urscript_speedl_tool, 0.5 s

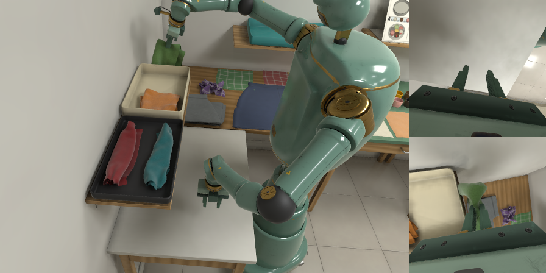R -135 564 1222, -30 91 28, 4 -28 96, 10. L 75 913 613, 0 100 0, 100 0 -6, 41. Base. Camera 1028, 4 68 73, 100 -5 0

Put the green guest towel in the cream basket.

speedl(in_tool([-0.008, -0.055, 0.029, -0.35, -0.04, -0.10]), a=5) # right
rq_move(239) # right
speedl(in_tool([0.000, 0.000, 0.000, 0.00, 0.00, 0.00]), a=5) # left
rq_move(161) # left
set_base([0.000, 0.000, 0.000])
